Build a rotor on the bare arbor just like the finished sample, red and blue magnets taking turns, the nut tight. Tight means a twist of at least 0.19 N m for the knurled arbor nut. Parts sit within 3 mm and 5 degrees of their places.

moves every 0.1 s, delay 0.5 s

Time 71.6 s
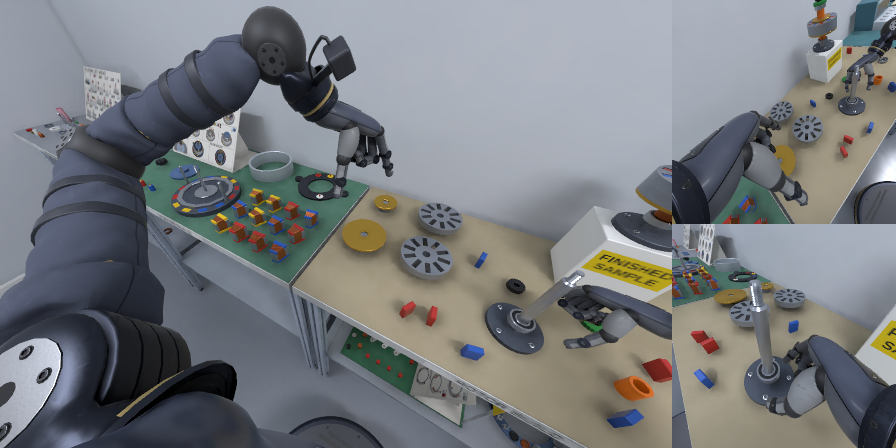C543 R610608300443582496494500600041t516508625i515586626m506544568r490542560l478540554e633551202 L512552340515597479418500443072t515512623i515395624m506456574r490460566l478461560e412539335

R512505489
hold
hold
hold
R499504501t500503500i500498500
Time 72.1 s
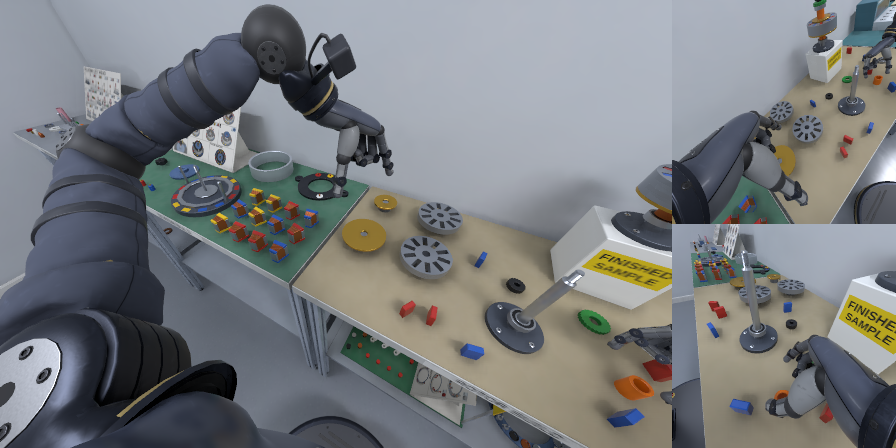C543 R633611281446583488478500598043t515507625i515587626m506544574r490540565l479539559e632552196 L512552340515597479418500443072t515512623i515395624m506456574r490460566l478461560e412539336

R498509500i500497500
R498512500t500503500
R499513500t500503500i500497500
R500512500t500503500i500496500
R500510500t500503500
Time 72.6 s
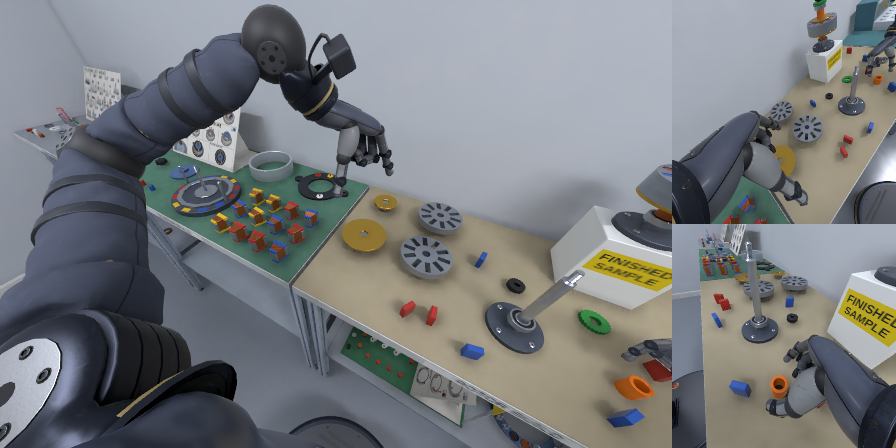C543 R636612278447584486475500597043t515507625i515587626m506544574r490540566l478539559e632552197 L512552340515597479418500443072t515512623i515395624m506456574r490460566l478461560e412539335

R500507500t500503500i500497500
R500504500t501504500i501496500m500500499
R499502500t500501500i500499500m501500500
Rt500504499i500494499m500500499
Rt500499500i500501500m500500501
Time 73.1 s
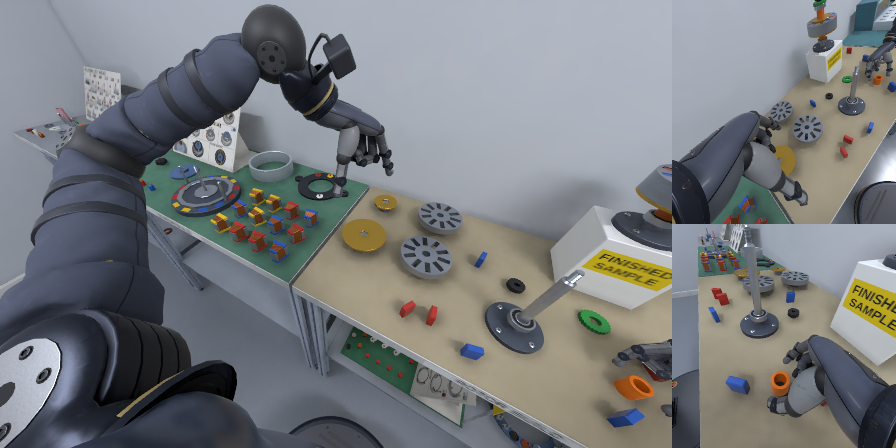C543 R635618278447584486475500597037t515511625i515583626m506544574r490540566l478539559e633554198 L512552340515597479418500443072t515512623i515395624m506456574r490460566l478461560e412539335

Rt500499500
Rt500503500i500496500
R501500500t500512500i500488500
Ri500487500
Rt500511500i500494500
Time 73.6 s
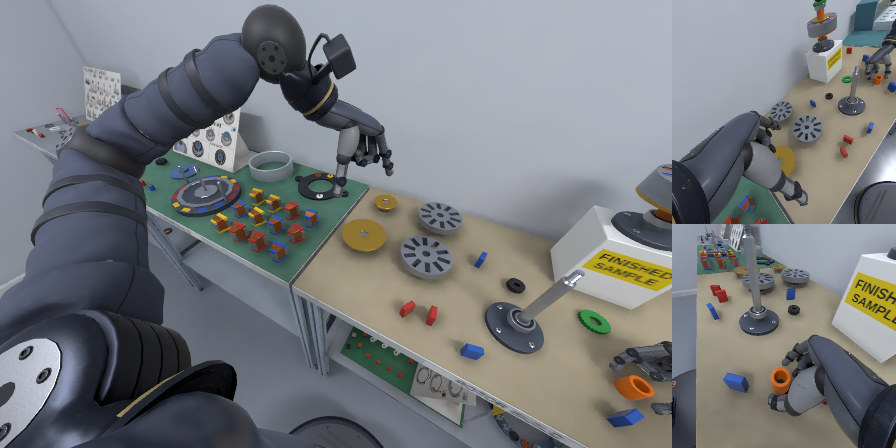C543 R635620279447584486475500597029t515516624i515577625m507544574r490540566l478539559e633554199 L512552340515597479418500443072t515512623i515395624m506456574r490460566l478461560e412539335

Rt500503500i500495500
Rt501504499i501492498m500500499r500500499
Rt501510497i502485496m500500497r500500497l501501498
Rt502517495i503481494
Rm500500497r500500497l501501497
Rt501520494i502482494m500500497r500500497
